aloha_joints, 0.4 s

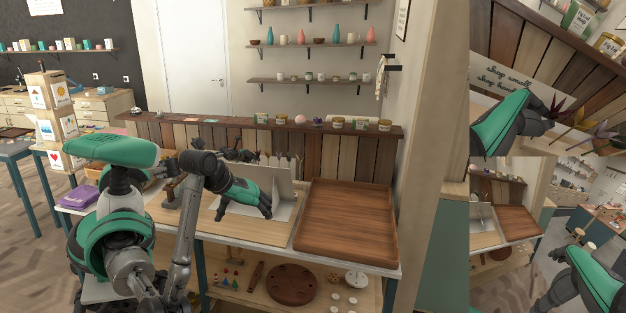R joints 92 74 -19 106 -81 115 -141, 362 -343 474, -1 26 -97, 100 0 -1, 96, tips 15 -12 123, 21 106 124, 4 106 125, -13 107 122, -28 104 102. L joints 72 51 -53 40 51 -25 95, 742 603 165, 84 -27 -47, -25 -96 10, 0, tips 14 -41 125, 17 -54 126, 6 -44 70, -10 -40 62, -21 -39 56. Torso joints 230. Base. Camera 178 -999 924, 24 89 -40, 96 -28 -5
[1.265, 0.897, -0.919, 0.689, 0.897, -0.439, 1.652, 0.00, 0.014, -0.041, 0.125, 0.017, -0.054, 0.126, 0.006, -0.044, 0.070, -0.010, -0.040, 0.062, -0.021, -0.039, 0.056, 1.605, 1.291, -0.332, 1.857, -1.418, 2.001, -2.459, 1.00, 0.015, -0.012, 0.123, 0.021, 0.106, 0.124, 0.004, 0.106, 0.125, -0.013, 0.107, 0.122, -0.028, 0.104, 0.102, 0.230, 0.000, 0.000, 0.000]

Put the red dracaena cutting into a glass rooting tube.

[1.272, 0.908, -0.917, 0.703, 0.900, -0.453, 1.649, 0.01, 0.016, -0.047, 0.123, 0.017, -0.050, 0.124, 0.006, -0.044, 0.070, -0.010, -0.041, 0.062, -0.021, -0.039, 0.056, 1.611, 1.300, -0.347, 1.865, -1.401, 1.994, -2.434, 1.00, 0.015, -0.012, 0.123, 0.021, 0.106, 0.124, 0.004, 0.106, 0.125, -0.013, 0.107, 0.122, -0.028, 0.104, 0.102, 0.230, 0.000, 0.000, 0.000]
